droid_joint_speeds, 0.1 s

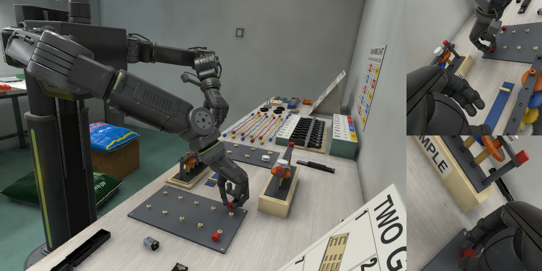R joints 90 26 -118 71 -117 39 -129, 672 -151 29, 3 -12 -99, 97 23 0, 8, tips 13 28 105, 21 47 106, 5 50 106, -9 34 50, -18 34 46. L joints 83 42 -87 110 67 -56 43, 518 50 137, -8 -11 -99, -84 54 0, 18, tips 13 -24 104, 20 -55 106, 5 -55 105, -8 -34 55, -18 -33 50. Torso joints 662. Base. Camera 829 -677 377, -39 86 -33, 90 43 6

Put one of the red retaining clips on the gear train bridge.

[-0.04, 0.03, 0.06, -0.07, 0.27, -0.02, -0.11, 1.00, 0.000, 0.000, 0.000, 0.000, 0.000, 0.000, 0.000, 0.000, 0.000, 0.000, 0.000, 0.000, 0.000, 0.000, 0.000, 0.00, 0.00, 0.00, 0.00, 0.00, 0.00, 0.00, 0.78, 0.000, 0.000, 0.000, 0.000, 0.000, 0.000, 0.000, 0.000, 0.000, 0.000, 0.000, 0.000, 0.000, 0.000, 0.000, 0.000, 0.000, 0.000, 0.00]
